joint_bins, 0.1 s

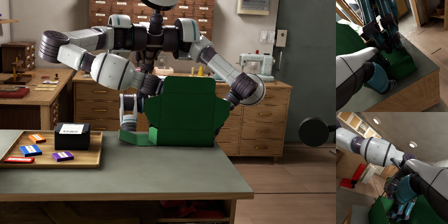R joints 114 44 -108 116 -26 -15 108, 689 82 975, 34 55 -76, 38 66 65, 0, tips 22 48 153, 29 69 155, 6 69 154. L joints 82 30 -47 82 89 -88 -61, 763 93 887, 0 -1 -100, 18 98 -1, 4, tips 22 -47 152, 30 -71 153, 6 -71 153. Torso joints 434. Base. Camera 2173 -510 1361, -93 28 -24, 27 96 6

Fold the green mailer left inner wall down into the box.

126 127 128 130 127 119 129 7 128 128 128 128 128 128 128 128 128 128 128 128 128 128 128 128 0 128 128 128 128 128 128 128 128 128 128 128 128 128
